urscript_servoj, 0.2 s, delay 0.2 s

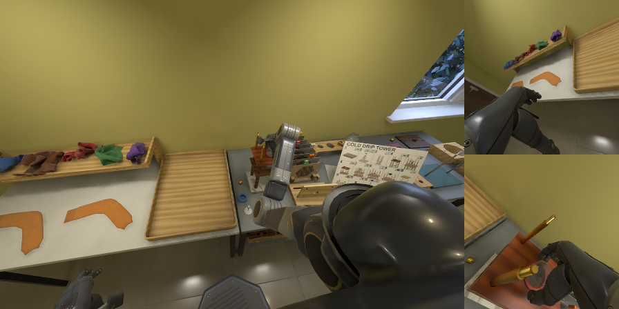R joints 13 37 29 80 -7 -75 -28, 543 -477 289, -3 -11 -99, 95 -30 1, 68, tips 15 5 124, 24 88 125, 6 88 125, -10 40 66, -21 38 59. L joints 69 -40 -16 133 22 -62 -48, 298 296 254, 12 4 -99, -95 -28 -13, 96, tips 15 12 123, 21 -106 124, 4 -106 125, -13 -107 122, -28 -104 102. Torso joints 760. Base. Head -26 46. Camera 105 -36 863, 63 -30 -72, -44 -90 0
servoj([0.2300, 0.6387, 0.5120, 1.3876, -0.1165, -1.3102, -0.4952]) # right
rq_move(75) # right
set_thumb([0.015, 0.005, 0.124]) # right
set_index([0.024, 0.088, 0.125]) # right
set_middle([0.006, 0.088, 0.125]) # right
set_ring([-0.010, 0.040, 0.066]) # right
set_little([-0.021, 0.038, 0.059]) # right
servoj([1.2117, -0.6953, -0.2791, 2.3232, 0.3757, -1.0805, -0.8405]) # left
rq_move(0) # left
set_thumb([0.015, 0.012, 0.123]) # left
set_index([0.021, -0.106, 0.124]) # left
set_middle([0.004, -0.106, 0.125]) # left
set_ring([-0.013, -0.107, 0.122]) # left
set_little([-0.028, -0.104, 0.102]) # left
set_torso([0.760])
set_base([0.000, 0.000, 0.0000])
set_head([-0.4502, 0.7984])

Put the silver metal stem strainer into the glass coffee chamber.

servoj([0.2398, 0.7154, 0.4905, 1.4422, -0.1462, -1.4365, -0.4931]) # right
set_thumb([0.015, 0.006, 0.124]) # right
set_middle([0.006, 0.087, 0.125]) # right
set_little([-0.021, 0.039, 0.059]) # right
